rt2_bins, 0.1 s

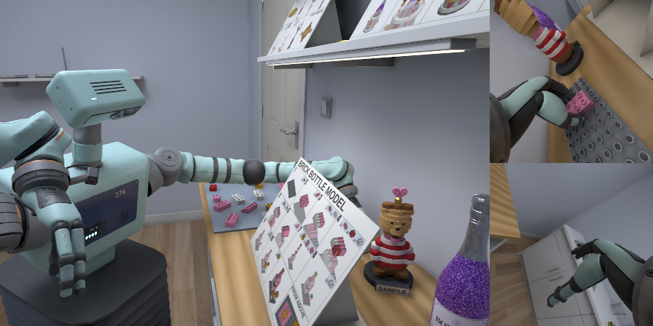R 413 -265 263, 16 -27 -95, 94 -27 23, 81, tips 13 -10 103, 18 89 104, 3 89 105. L 652 438 23, 0 0 -100, -82 58 0, 27, tips 13 -20 104, 17 -59 105, 4 -60 105. Base. Camera 767 -435 504, -47 84 -29, 88 48 -2

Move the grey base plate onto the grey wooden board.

0 128 128 128 128 128 128 0 128 128 128 128 128 128 128 128 128 128 128 129 128 128 128 219 128 126 127 128 129 128 128 128 128 128 128 128
